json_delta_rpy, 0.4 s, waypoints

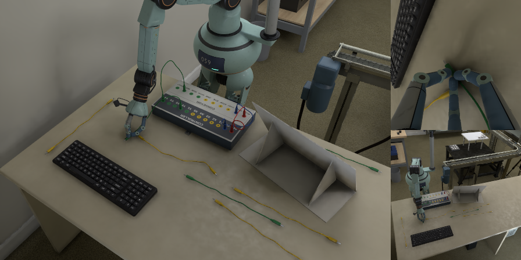R 587 -82 10, 59 6 -81, -80 -9 -59, 6, tips 0 -19 147, 7 0 142, -7 -2 141. Base. Camera 1336 759 1147, -58 -39 -71, -56 83 0

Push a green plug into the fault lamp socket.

{"arm": {"position": {"x": -1.7, "y": 0.3, "z": 1.8}, "rotation": {"roll": 0.1, "pitch": 1.5, "yaw": 0.1}, "thumb": {"thumb_x": 0.0, "thumb_y": 3.5, "thumb_z": 0.0}, "index": {"index_x": -15.9, "index_y": -4.9, "index_z": -10.6}, "middle": {"middle_x": 16.0, "middle_y": -3.0, "middle_z": -10.0}}, "base": {"forward": 0.1, "left": 0.1, "turn_left": 0.0}}
